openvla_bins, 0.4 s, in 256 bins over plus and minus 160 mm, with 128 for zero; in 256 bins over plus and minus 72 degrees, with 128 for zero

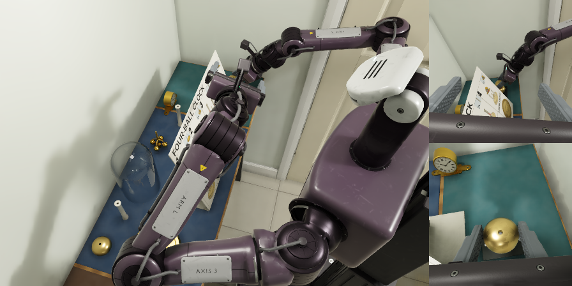R 70 -244 1288, -62 22 75, 37 -77 53, 50. L 58 -164 835, 16 -55 82, 93 37 7, 110. Base. Camera 1017, 0 -57 -82

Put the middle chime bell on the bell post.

128 130 131 128 128 128 97 128 128 128 128 128 128 255 128 128 128
